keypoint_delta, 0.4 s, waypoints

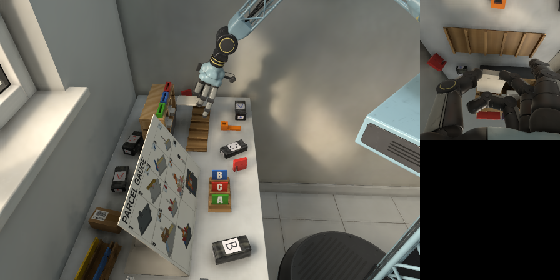R -44 686 1035, -38 93 1, -4 0 -100, 35, tips 0 -28 178, 30 91 178, 0 30 178, -30 -25 119. Base. Camera 840, 0 67 74, 100 0 0

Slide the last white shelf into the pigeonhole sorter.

R494499496499498494501502523t500507498i500500500m500487496r500500500 B500500500
